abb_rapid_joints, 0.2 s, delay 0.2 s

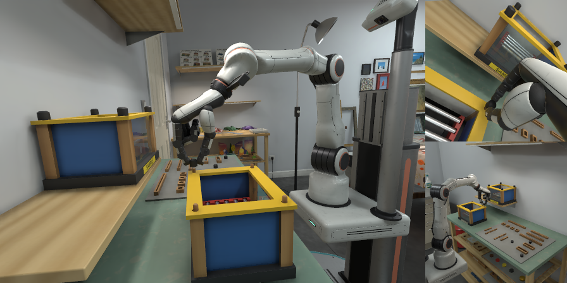R joints -28 2 93 -39 60 21, 616 241 194, 4 0 -100, 100 0 4, 6, tips 23 47 177, 22 84 178, 9 64 89, -15 61 80, -31 59 72. Torso joints 356. Base. Camera 599 813 342, -7 -98 -18, -100 8 -5
MoveAbsJ [-28.0,2.4,92.8,-38.8,59.8,20.8], vmax, fine, tool0;
g_MoveTo 5.6;
Set_thumb [23.1,47.3,176.5];
Set_index [22.1,84.5,178.2];
Set_middle [9.0,64.0,88.9];
Set_ring [-14.6,60.6,79.7];
Set_little [-31.3,59.3,72.3];
Set_torso [355.8];
Set_base [0.0,0.0,0.0];

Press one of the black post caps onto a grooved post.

MoveAbsJ [-27.9,2.3,93.2,-38.6,59.3,21.0], vmax, fine, tool0;
g_MoveTo 0.0;
Set_thumb [23.1,61.3,172.5];
Set_index [24.6,71.6,174.1];
Set_middle [8.9,63.6,89.4];
Set_ring [-14.9,61.0,79.5];
Set_little [-30.3,59.3,72.8];
Set_base [-0.1,0.0,0.0];
